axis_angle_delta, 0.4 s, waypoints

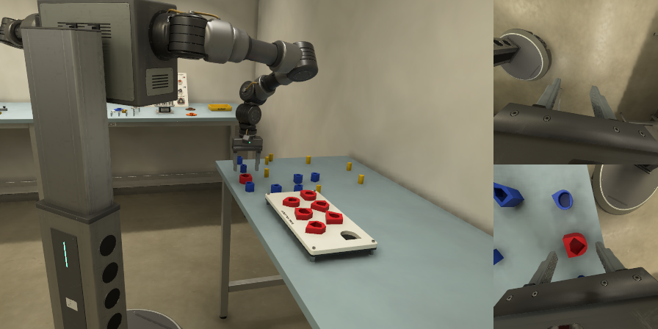R 423 -278 911, -1 0 -100, -58 82 0, 73. L 344 480 1005, 0 0 -100, 84 54 0, 56. Base. Camera -783 -839 1357, 86 40 -31, 43 -90 4

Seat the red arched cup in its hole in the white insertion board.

right position: 0.0 0.2 -3.5; gripper: 6.1
base: 0.0 0.0 0.0
